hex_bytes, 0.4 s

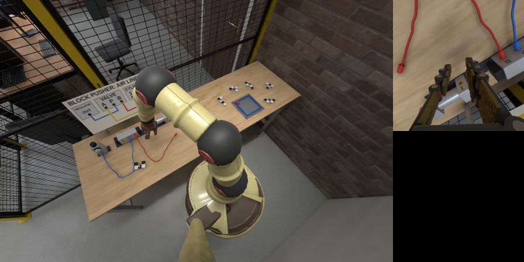R -318 916 472, -18 97 15, -98 -17 -5, 30. Base. Camera 1035, 0 88 47, 100 0 0

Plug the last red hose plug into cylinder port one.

7274967B08D7832BA1C4E800800800
